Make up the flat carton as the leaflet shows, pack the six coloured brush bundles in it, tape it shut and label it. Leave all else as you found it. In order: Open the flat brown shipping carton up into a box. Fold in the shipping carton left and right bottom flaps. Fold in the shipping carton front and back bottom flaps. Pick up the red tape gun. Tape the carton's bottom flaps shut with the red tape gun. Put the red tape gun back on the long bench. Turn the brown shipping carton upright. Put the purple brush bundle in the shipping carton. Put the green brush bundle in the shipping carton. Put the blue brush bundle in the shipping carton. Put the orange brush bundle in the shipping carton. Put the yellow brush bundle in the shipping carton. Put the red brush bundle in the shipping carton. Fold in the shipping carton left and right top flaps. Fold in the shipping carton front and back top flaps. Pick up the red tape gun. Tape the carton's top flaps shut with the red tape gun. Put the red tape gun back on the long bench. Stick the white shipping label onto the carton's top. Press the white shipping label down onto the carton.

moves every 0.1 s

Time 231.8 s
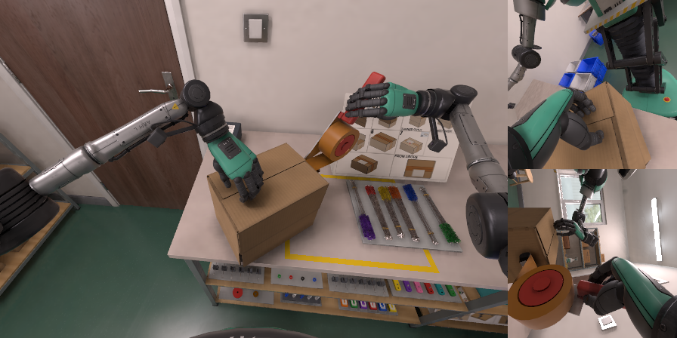C546 R566573373427546551431449448016t515529624i521560625m505560625r487560622l473560609e593564287 L491596327503600506428498569040t515480624i521425625m504424625r487423621l472421609e413561290 E500545

hold
hold
R508495506502499497500
R515490511504500493500l499496499
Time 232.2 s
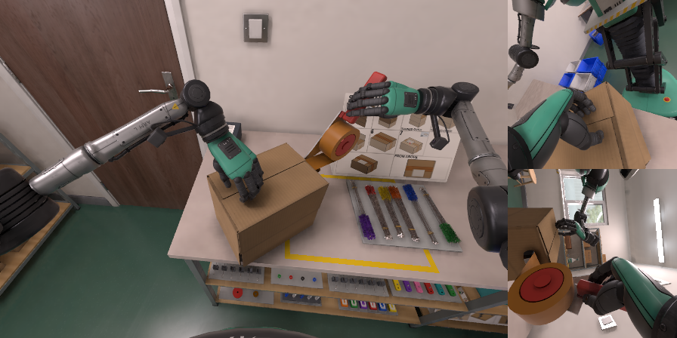C546 R568572375428547551430453446015t517530624i522561625m505560625r487558621l473557609e593562288 L491596327503600507428498569040t515480624i520425625m504424625r487423621l472421609e413561290 E500545

R513485509503504493500
R506485503500508494500t502541480i498480492l499500500e515507486
R501483499498511494500 L500504500
R498481497497513495500
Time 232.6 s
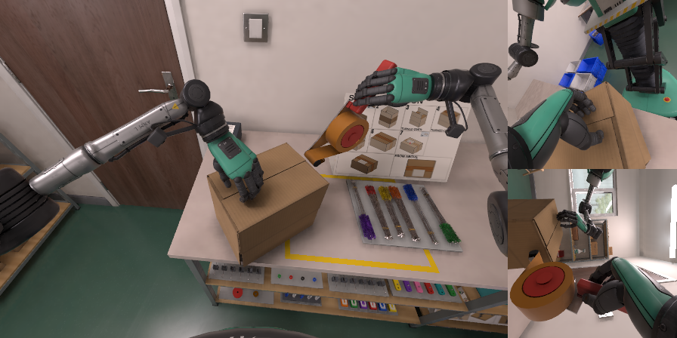C546 R571566377440554559420460455015t518530624i520561626m505560625r487557621l472557609e598561285 L491596327503600506428498569041t515480624i521425625m504424625r487423621l472421609e413561290 E500545

R498479496497514495500t501540480l500498499
R498478496498514496500
R498476496498514496500i500479490m500490495r501494497l501501500
R497476496498513495500
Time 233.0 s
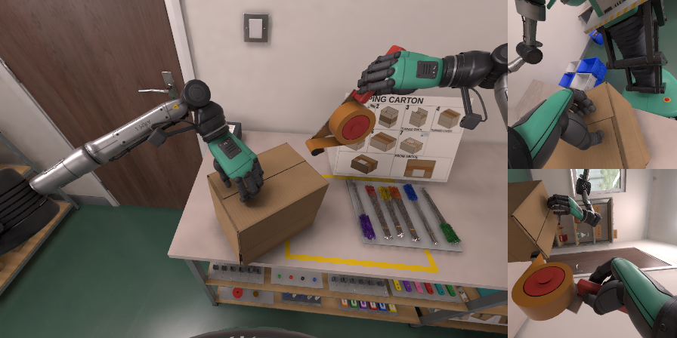C546 R571557375458560567410465475015t518530624i520561625m505560625r487557621l473557608e604565277 L491596327503600506428498569041t515480624i521426625m504424625r487423621l472421609e413561290 E500545

R496474495498513495500
R496473493498513496500
R495472490498514496500
R495473489498513496500
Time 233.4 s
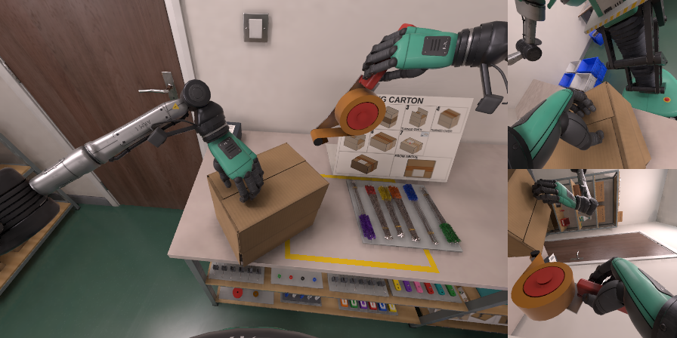C546 R570547372476565572404471494015t518530624i521561625m505560625r487557621l473557609e610563272 L491596327503600506428498569041t515480624i521425625m504424625r487423621l472421609e413561290 E500545

R497482493498508497500
R499492497t500540480i499479491r501495498l499499500
R500499500
hold
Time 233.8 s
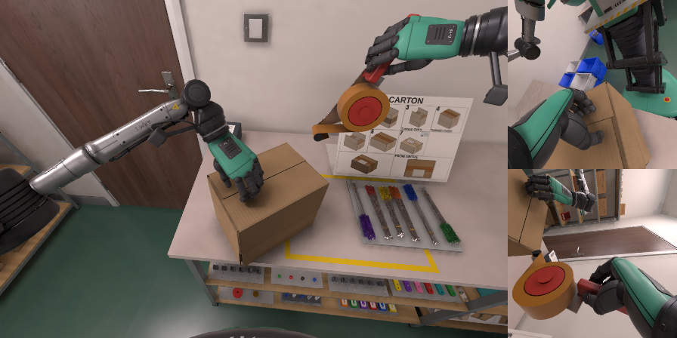C546 R570544371480566572404473499015t517531624i519561625m505560624r488557621l473557609e612561270 L491596327503600506428498569041t515480624i521425625m504424625r487423621l472421609e413561290 E500545

hold
hold
Rt499540480l500501500
L500504502 B498501499
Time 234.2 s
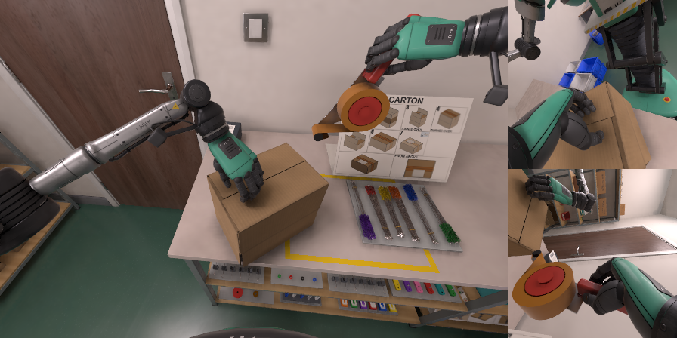C546 R570544371480566572404473498015t517531624i519561625m505560624r488557621l473557609e612561271 L491596327503600506428498569041t516480624i521425625m504424625r487423621l472421609e413561290 E500545

L500504504 B496503497
L500503505500499500500 B495505495
L501503506500498500500 B494506494
L501504509 B492507493
